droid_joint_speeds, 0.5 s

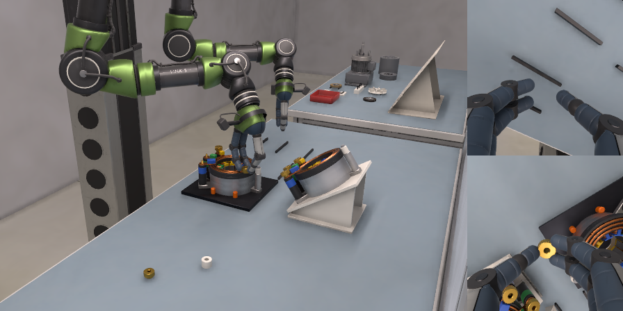R joints -28 -23 115 -40 -81 -111, 336 -171 921, -2 -7 -100, -76 64 -3, 11, tips 0 -15 144, 12 15 147, -12 12 146. L joints 22 -14 105 40 -96 83, 362 259 892, 0 0 -100, 22 -98 0, 26, tips 0 22 146, 12 -21 147, -12 -21 147. Torso joints 782. Base. Camera 548 -1153 1365, -22 90 -38, 97 24 0

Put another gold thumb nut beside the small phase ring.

[-1.06, -0.19, 0.14, 0.09, -0.67, 1.07, 1.00, 0.000, 0.000, 0.000, 0.000, 0.000, 0.000, 0.000, 0.000, 0.000, 0.00, 0.00, 0.00, 0.00, 0.00, 0.00, 0.80, 0.000, 0.000, 0.000, 0.000, 0.000, 0.000, 0.000, 0.000, 0.000, 0.000, 0.000, 0.000, 0.000]
